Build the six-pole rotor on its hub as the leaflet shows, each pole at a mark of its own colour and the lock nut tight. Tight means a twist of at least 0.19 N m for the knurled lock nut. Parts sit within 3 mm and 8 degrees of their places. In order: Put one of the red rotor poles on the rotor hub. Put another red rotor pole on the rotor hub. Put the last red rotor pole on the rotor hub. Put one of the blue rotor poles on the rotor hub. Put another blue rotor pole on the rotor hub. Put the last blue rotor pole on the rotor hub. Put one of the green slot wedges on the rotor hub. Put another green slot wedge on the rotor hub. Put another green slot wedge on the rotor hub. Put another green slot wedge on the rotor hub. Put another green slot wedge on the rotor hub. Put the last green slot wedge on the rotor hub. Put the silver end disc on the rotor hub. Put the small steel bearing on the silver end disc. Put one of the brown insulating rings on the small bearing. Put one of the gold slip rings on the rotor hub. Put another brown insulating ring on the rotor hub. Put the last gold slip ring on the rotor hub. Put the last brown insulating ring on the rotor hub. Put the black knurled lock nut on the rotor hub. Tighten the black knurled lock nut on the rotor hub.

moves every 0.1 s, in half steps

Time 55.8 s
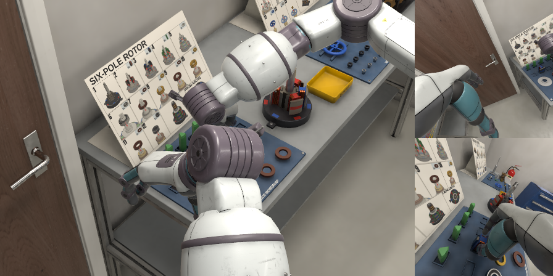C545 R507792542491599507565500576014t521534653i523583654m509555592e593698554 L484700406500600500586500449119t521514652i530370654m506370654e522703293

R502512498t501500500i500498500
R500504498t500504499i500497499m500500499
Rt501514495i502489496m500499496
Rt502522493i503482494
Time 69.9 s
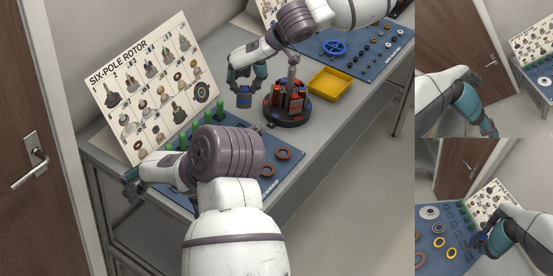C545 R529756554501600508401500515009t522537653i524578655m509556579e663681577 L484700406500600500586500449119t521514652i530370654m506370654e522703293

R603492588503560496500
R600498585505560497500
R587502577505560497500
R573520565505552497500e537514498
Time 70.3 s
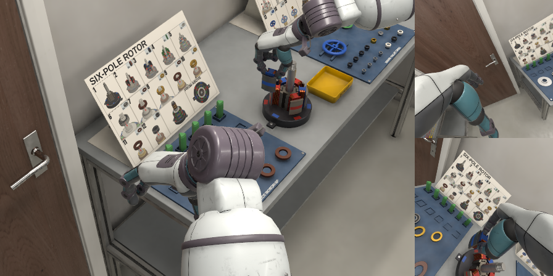C545 R548756571505600508416499554009t522537653i524578655m509556579e680689579 L484700406500600500586500449119t521514652i530370654m506370654e522703293

R556544552505530497500
R540564539
R524570524
R512558512500500498500
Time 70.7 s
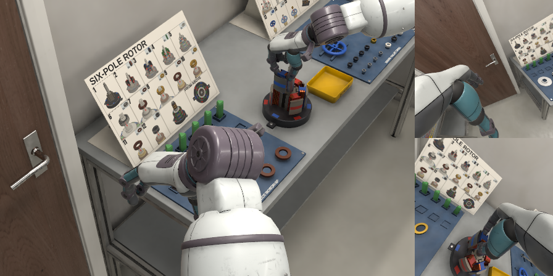C545 R557767579507599509423499564009t522537653i524579655m509556579e686694579 L484700406500600500586500449119t521514652i530370654m506370654e522703293

R504532503
hold
hold
hold
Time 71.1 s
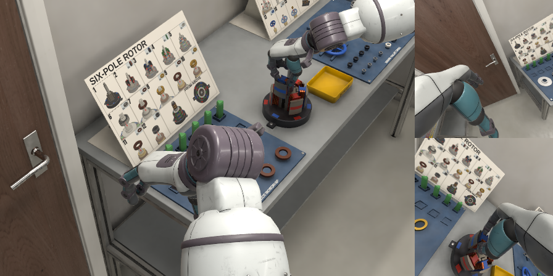C545 R557771580507599509423500564009t522537653i524579655m509556579e686696579 L484700406500600500586500449119t521514652i530370654m506370654e522703293

hold
hold
R500500500t504522493
R502502500499502504500
R506506501499504508500
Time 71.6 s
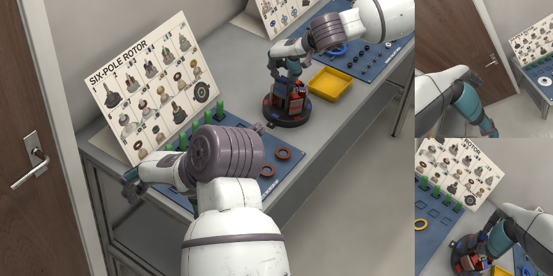C545 R557771580507599509424499565009t522537653i524578655m509556579e686696579 L484700406500600500586500449119t521514652i530370654m506370654e522703293

R508506503
R507508505499502504500e514500498
R505508505500500502500
R502508502
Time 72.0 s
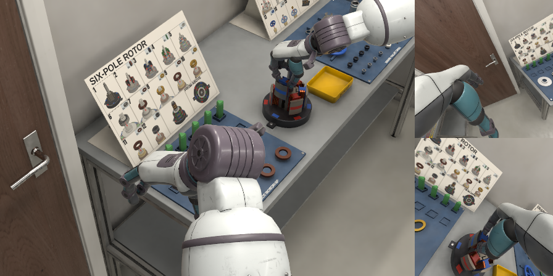C545 R558773581503600509425497566009t522537653i524578655m509556579e689697579 L484700406500600500586500449119t521514652i530370654m506370654e522703293

R500510500
R500510500
R502510498
R502508498
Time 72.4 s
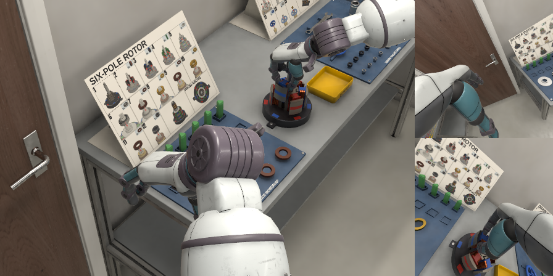C545 R558776581504600508425497566009t522537653i524578655m509556579e689698579 L484700406500600500586500449119t521514652i530370654m506370654e522703293

R502506500
hold
R500498500
hold
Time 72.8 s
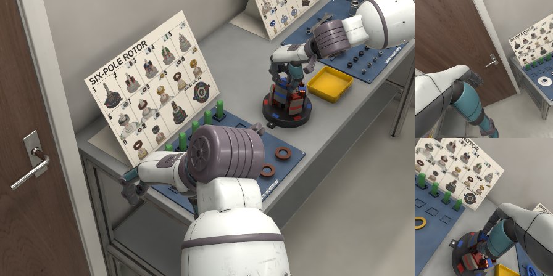C545 R559777581503600508425497566009t522537653i525578655m509556579e689698579 L484700406500600500586500449119t521514652i530370654m506370654e522703293

hold
hold
R500512500
R500526500
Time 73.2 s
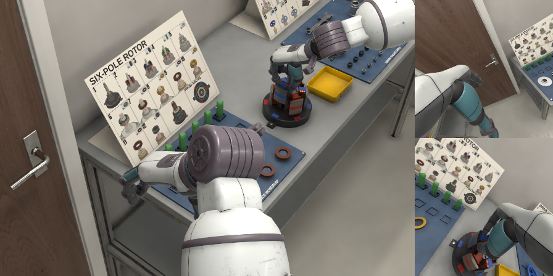C545 R558778581503600509425497566009t522537653i525578655m509556579e688698579 L484700406500600500586500449119t521514652i530370654m506370654e522703293

R500538500
R500536500e497522504
R500530500e498522502 Le500498498
R502526500t501516496i502483495
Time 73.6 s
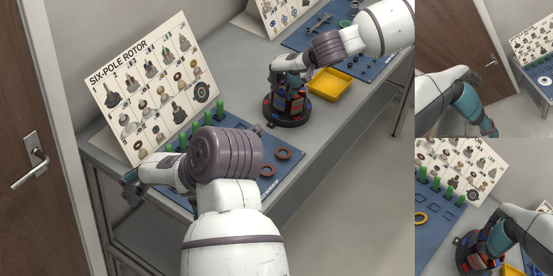C545 R558785580504600508425497566009t523538653i525579655m509556579e687702580 L484701406500600500586500449119t521514652i530370654m506370654e522703294

R502514502t499505499i500494499
R504510503t499500500i500501500
Rt499499500
Ri500501500
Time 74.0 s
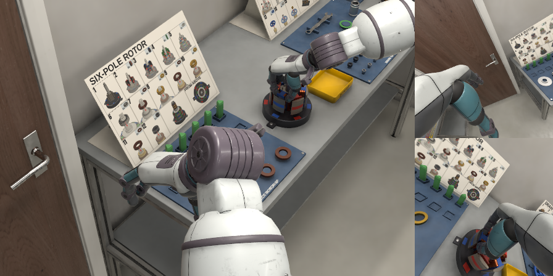C545 R558786580503600509424497565011t523536653i525580655m509556579e687702580 L484700406500600500586500449119t521514652i530370654m506370654e522703293

Rt499499500i500501500
Rt499497500i499503500
Rt499495500i499505500
Rt498494500i499506500
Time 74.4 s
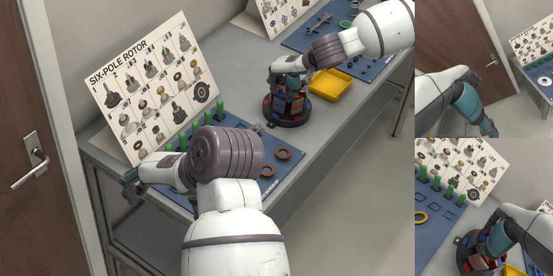C545 R558786580503600509424497565013t524535653i525581654m509556579e687703580 L484700406500600500586500449119t521514652i530370654m506370654e522703293

Rt498494500i499506500
Rt497494500i499506500
Ri499507500
R503490505t496494500
R504468503i498507501
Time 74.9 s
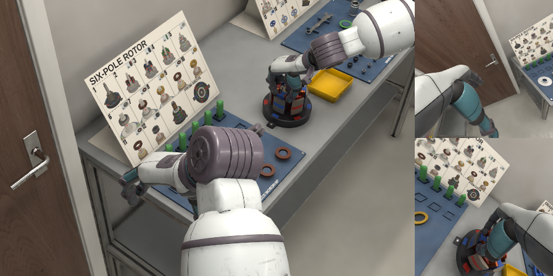C545 R558785580503600509424497565017t524532652i525583654m509556579e687702580 L484700406500600500586500449119t521514652i530370654m506370654e522703293

R504436503t496494500i498507501
R504406503i498505501e515478494
R502394498t499500501i500500501m500499503e513474494
R498392498t501503501i500497500m500499507e507472495
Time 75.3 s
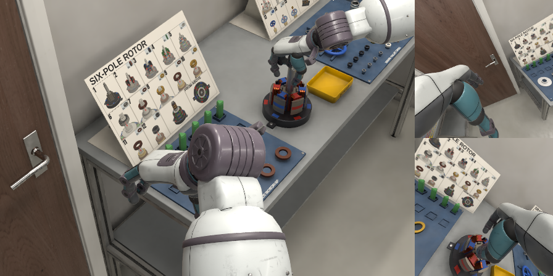C545 R559767580503600509425496566023t520528653i523588655m509555581e690699579 L484700406500600500586500449119t521514652i530370654m506370654e522702293

R498410498m500500507e503478496
R498428502m500500508e503480496
R500458502i500499500m500500507
R502484502m500500503
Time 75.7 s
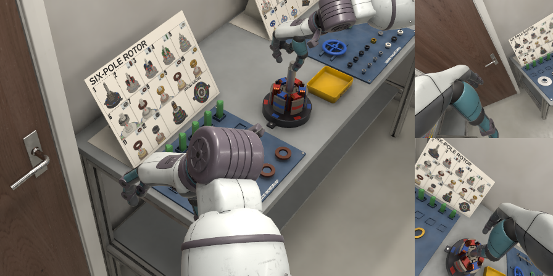C545 R558755580503600509425497566019t521531653i523586655m509554591e691695578 L484701406500600500586500449119t521514652i530370654m506370654e522703293

Rm499500503
hold
Rm500500502
hold
Rt500495501i500506501m500500505
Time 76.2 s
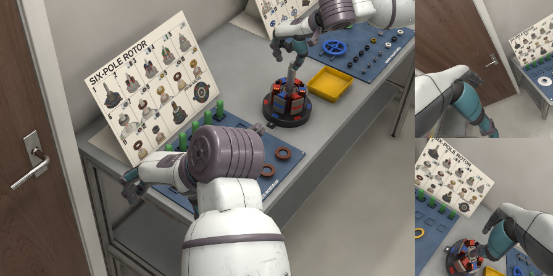C545 R558755581503600509425497566019t521531653i523586655m509554593e691695578 L484700406500600500586500449119t521514652i530370654m506370654e522702293

Rt500482503i502520503m499502524
Rt500467501i505533501m497527550
Rt500465498i508530498m499562553
Rt500474496i508523496m502564533
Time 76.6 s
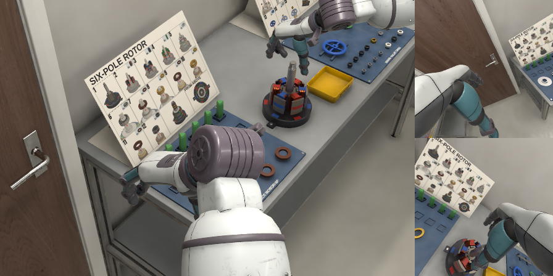C545 R558755581503600509425497566094t521495654i529621656m506597652e691695578 L484700406500600500586500449119t521514652i530370654m506370654e522702293

Ri506512497m503545510
Rm502522500
hold
hold
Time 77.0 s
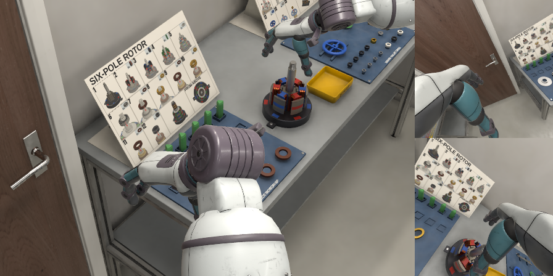C545 R558755581503600509425497566119t521487652i534630654m509630655e691695578 L484700406500600500586500449119t521514652i530370654m506370654e522702293

R478504498498478500500t500503501i500496501m500497500
R456510499496456497500t500505501i500495501m500498500
R438516498495438495500t500508501i500492501m500496500
R431518499494430497500t500507500i500493500m500494500e461490506
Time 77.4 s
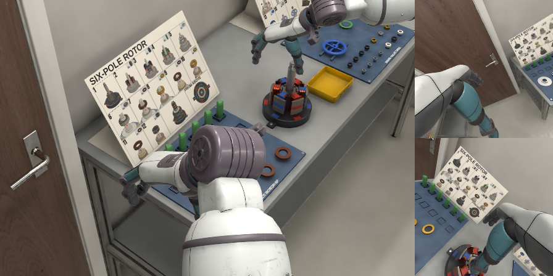C545 R550757580504600507408501540110t521494653i534622655m509626655e687695579 L484700406500600500586500449119t521514652i530370654m506370654e522702293

R431520499494426499500t500505500m500491500
R435520500494426499500t500505500i500495500m500490500
R439522500494428499500t500507500i500493500m500489500
R441520501494428499500m500489500
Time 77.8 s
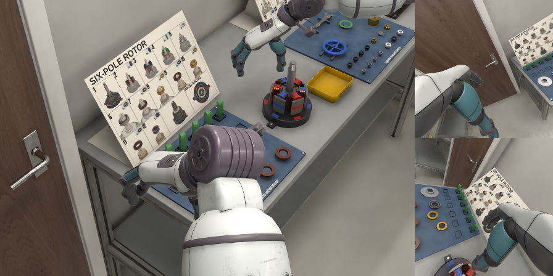C545 R537761579503600506401503490092t521501653i534614655m509613655e676695580 L484700406500600500586500449119t521514652i530370654m506370654e522702293

R445522501494428499500t500507500i500493500m500489500e420518505
R447522500494428499500t500509500i500492500m500495500e408524503
R450522498496428499500t500511500i500490500m500495500e407528499
R452524498496426499500t500511500i500489500m500494500e393530495
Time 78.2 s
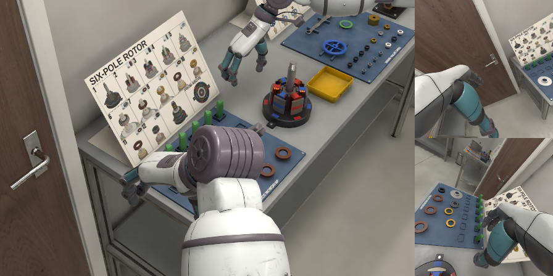C545 R527765579502600504418503443071t521512653i534603655m509604655e659699581 L484700406500600500586500449119t521514652i530370654m506370654e522703293

R447526500496426501500t500511500i500489500m500491500
R441540499496428499500t500510500i500489500m500490500
R434552497496428499500t500509500i500490500m500489500
R434566497498428498500t500509500i500490500m500489500e340542451
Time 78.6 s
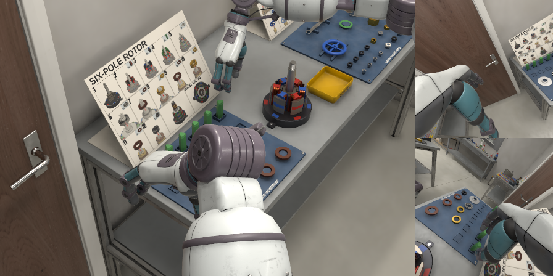C545 R515773579499600500456500410046t521524653i534589655m509591655e634707576 L484700406500600500586500449119t521514652i530370654m506370654e522702293

R452568498498436498500t500509500i500495500m500490500
R472554497500448498500t500508500i500495500m500495500
R492532499502470498500t500503500m500497500
Rt500499500i500499500
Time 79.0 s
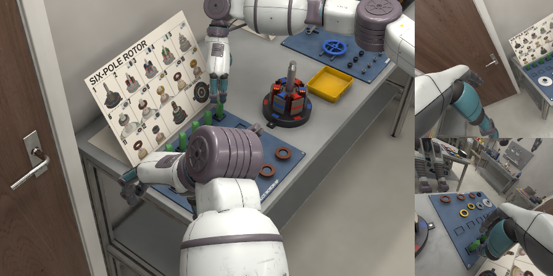C545 R510783578500600499484499401031t521532653i534583655m509583655e612714568 L484701406500600500586500449119t521514652i530370654m506370654e522703293

Rt501504499i500497499m500496499
Rt500501500i500499500m500499500
Rt500502500i500499500m500499500
R498502500500500500500t500506499i500497500m500497499
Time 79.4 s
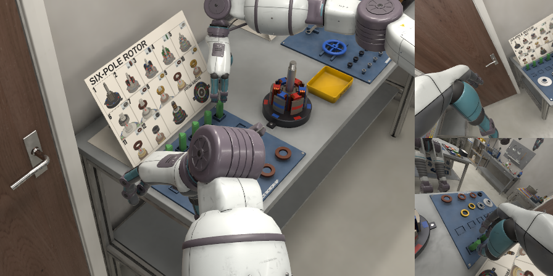C545 R510783578500600500484500401028t521534653i534582654m509581654e612714568 L484700406500600500586500449119t521514652i530370654m506370654e522702293

R500504500500498500500t500501500i500500501m500501500
R500522502500496500500t500499500i500501500
R498544502500494500500t500498501i500499500m500500501
R496552501500494500500t500503500i500495499m500496500e480522489
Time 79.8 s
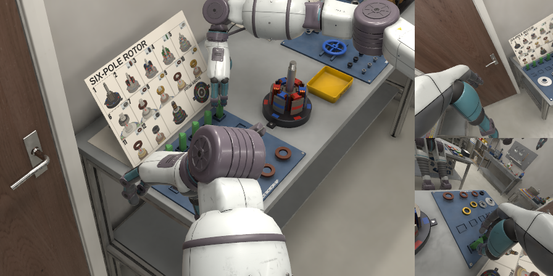C545 R510788578500600500487500401026t521535653i534581655m509581655e610717567 L484700406500600500586500449119t521514652i530370654m506370654e522702293

R496540501t500504500i500495500m500495500
R498522502t500505500i500496500m500495500
R500512500i500496500m500495500
Rt500503500i500495500m500495500
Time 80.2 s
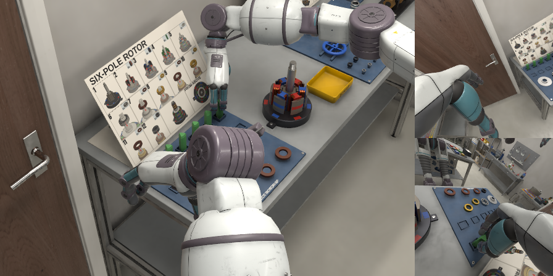C545 R509793578500600500488500401015t522540653i534575655m509574655e608719566 L484700406500600500586500449119t521514652i530370654m506370654e522702293

Rt500504500i500495500m500495500
R500500500t500501500i500499500m500499500
Rt500504499i499499499m500499499
Rt501507497i499497498m500499498
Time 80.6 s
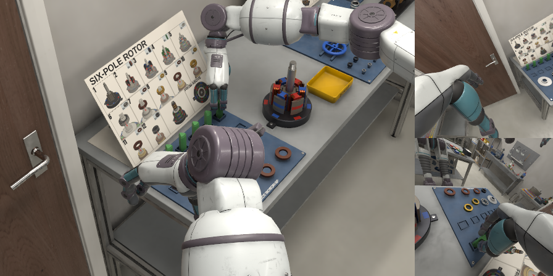C545 R509793578500600500488500401011t521542653i534574655m509571654e608719566 L484700406500600500586500449119t521514652i530370654m506370654e522702293

Rt501507498
Rt501507498i499494498m500497499
R500496500
R500488500
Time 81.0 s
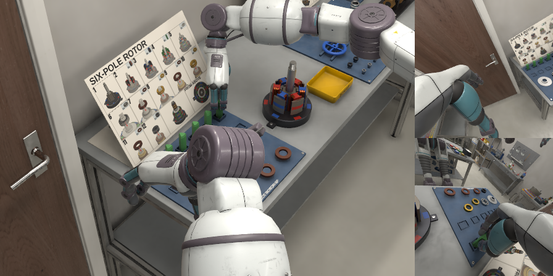C545 R510792578500600500488500401008t521543652i534574654m509569653e609719566 L484700406500600500586500449119t521514652i530370654m506370654e522702293

R500470500t502507499i499493499
R500442500
R500414500t502508498e507456505
R500388500t502509498i499493498m500497500e505442505
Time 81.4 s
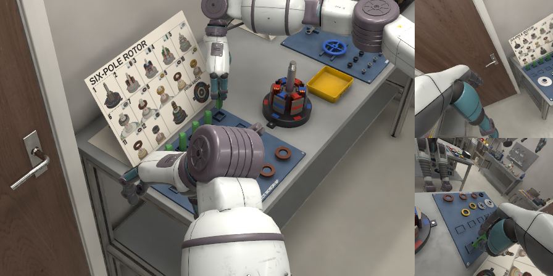C545 R509780579500600500488500401008t521543653i534574655m509569653e610714567 L484700406500600500586500449119t521514652i530370654m506370654e522702293

R506374501e511438506
R520372503e525440510
R539380506500502498500t502510497i498492497m500497498e546442518
R567394509t502511497i498491497m499496498e572450528
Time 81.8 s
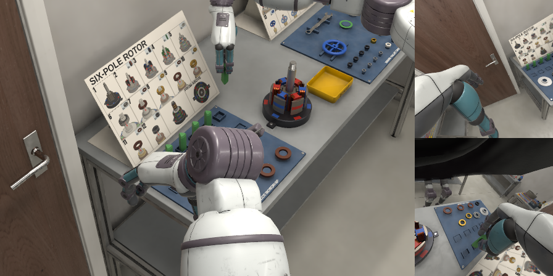C545 R514755579500600501488501401007t521544653i534573655m509568653e615702569 L484701406500600500586500449119t521514652i530370654m506370654e522703293

R591414513498502500500t502513496i498491497e597464536
R608436520e614474537
R618460521498502500500t502513496i498491497m500496498e622488534
R625478518e625498531
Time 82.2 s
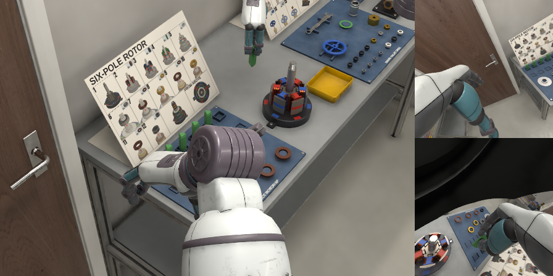C545 R536743583499600501486501401006t521544653i534572655m508568653e637696576 L484700406500600500586500449119t521514652i530370654m506370654e522702293

R628488511e628504525
R630494501e631506517
R629500491e630512511
R624508484498502498500e627516505
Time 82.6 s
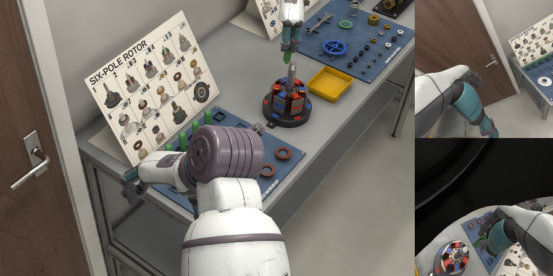C545 R561742583499600501486501401006t521544653i534572655m509568653e663697581 L484700406500600500586500449119t521514652i530370654m506370654e522702293

R602532482e606524499
R564558490e565526498
R527584498e533530499
R504594503t502511497e508528501
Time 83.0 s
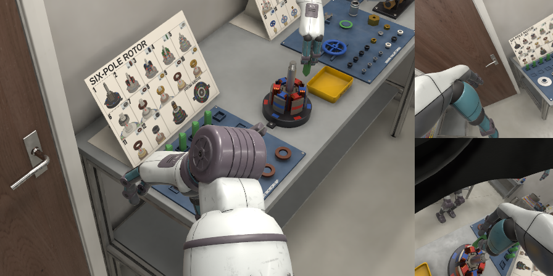C545 R573754581500600501485501401006t521544653i534572655m509568653e678702581 L484700406500600500586500449119t521514652i530370654m506370654e522702293

R496590501498500500500t502508498i498493498m500497499e500526502
R496572501t502510497i498492497e496516501
R500550500t502512496i498491497m500496498
R500524498t502513496
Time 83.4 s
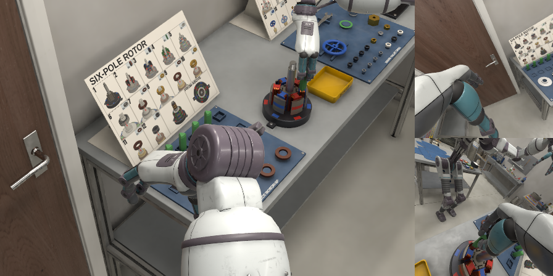C545 R573767581500600500485500401006t522544653i534572655m509567653e678705581 L484700406500600500586500449119t521514652i530370654m506370654e522702293

Rt502511497i499492497
Rt501509498i499493498m500498499
hold
R500500500
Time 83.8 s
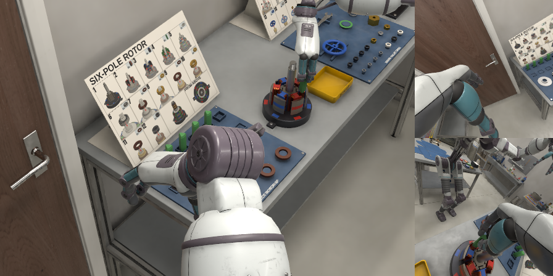C545 R572768581500600500485500401006t522544653i534572655m509568653e678706581 L484700406500600500586500449119t521514652i530370654m506370654e522702293

R500504500498496500500
R500508500496494497500
R498512500496492497500
R498512502t501508498
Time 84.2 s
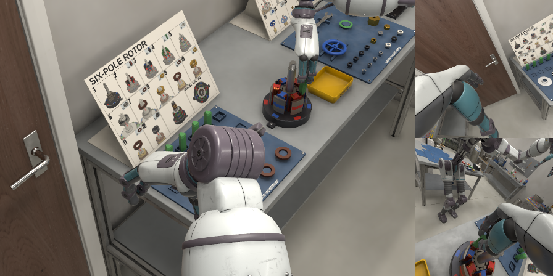C545 R572769581501600498489498401006t522544653i534572655m509568653e676706581 L484700406500600500586500449119t521514652i530370654m506370654e522702293

R498512502500498498500
R500510500
R500512498t501508498
R500512498
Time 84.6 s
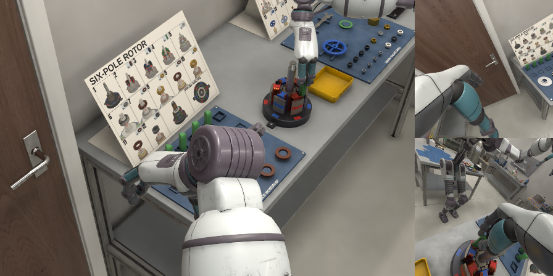C545 R572772581502600499490499401006t522543653i534572655m509568653e675707581 L484700406500600500586500449119t521514652i530370654m506370654e522702293

R500512500
hold
R500502500t501507498i498494498m500498499
hold
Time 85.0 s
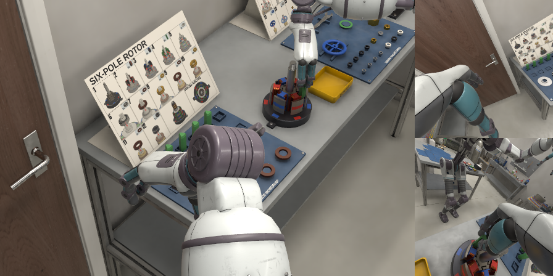C545 R572773581502600499490499401006t522543653i534572655m509568653e675708581 L484700406500600500586500449119t521514652i530370654m506370654e522702293

hold
R500520500
R500538502t501506498i499495498
R500544502t500502500i500498500m500499500
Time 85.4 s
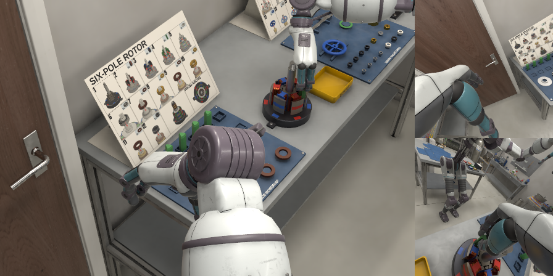C545 R572778581502600499490499401007t522543653i534572655m509568653e675709581 L484700406500600500586500449119t521514652i530370654m506370654e522702293

R498530502t500499500i500501500m500501500
R498518500e498496500
R500510500t500499500i500501500m500501500e500498500
R500504500t500499500i500501500m500502500e500498500
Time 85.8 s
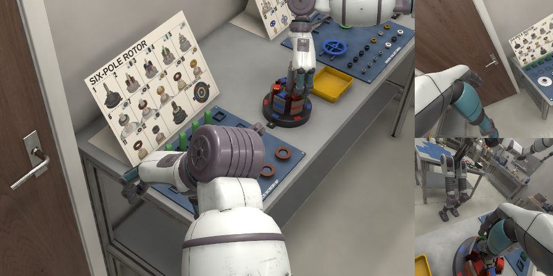C545 R572781581502600499490499401010t522542654i534574655m509569653e674709581 L484700406500600500586500449119t521514652i530370654m506370654e522702293

Rt500497500i499503500m500504500
Rt500494499i499507499m500510500
Rt500492500i499510499m500513501
Rt500495500i500506500m500509501
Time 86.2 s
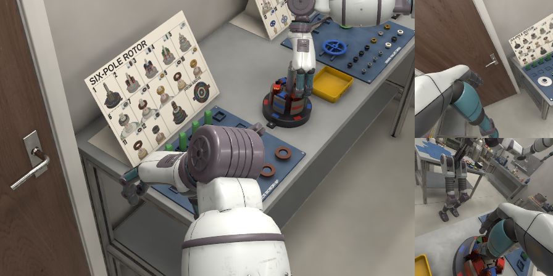C545 R572781581502600499490499401026t521535653i533582654m509581654e674710581 L484700406500600500586500449119t521514652i530370654m506370654e522702293

hold
hold
R500470500i500499500
R498436498
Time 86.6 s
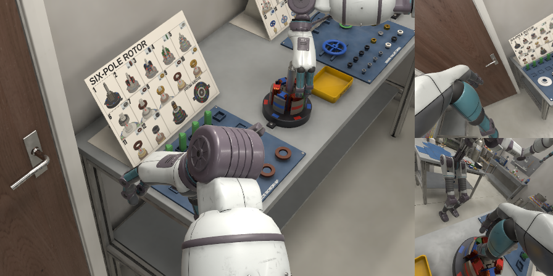C545 R572778582502600499490499401028t521534653i533583655m509582654e674709581 L484700406500600500586500449119t521514652i530370654m506370654e522702293

R498396500e506472499
R494380497e500464498
R470378495e478460498
R439402488500502500500e441464501
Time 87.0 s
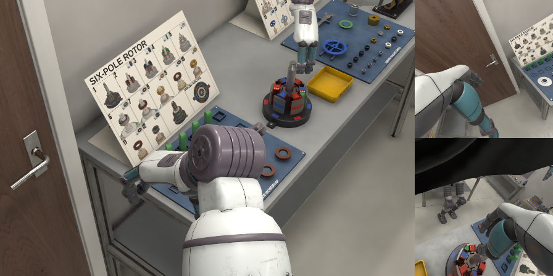C545 R569755581501600499490499401028t521534653i533582655m509582654e674703581 L484700406500600500586500449119t521514652i530370654m506370654e522702293

R404456480e411478500
R376500478500504500500e391490496
R366532474e376498492
R364534474502504500500
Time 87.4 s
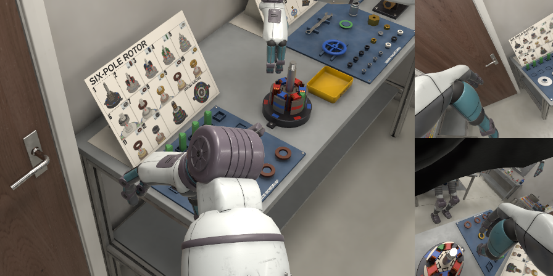C545 R545754576502600498488498401028t521534653i533582655m509582654e654700580 L484701406500600500586500449119t521514652i530370654m506370654e522703293

R366538474
R368546476502504502500e375514471
R370554477502504502500
R374562477504504503500
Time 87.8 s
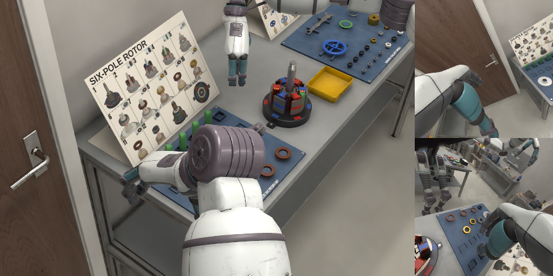C545 R519762571501600498485499401028t521534653i533582655m509582654e628702574 L484700406500600500586500449119t521514652i530370654m506370654e522702293

R382578477
R398590479504502503500e396544453
R430590484e425544463
R461578492e459536477
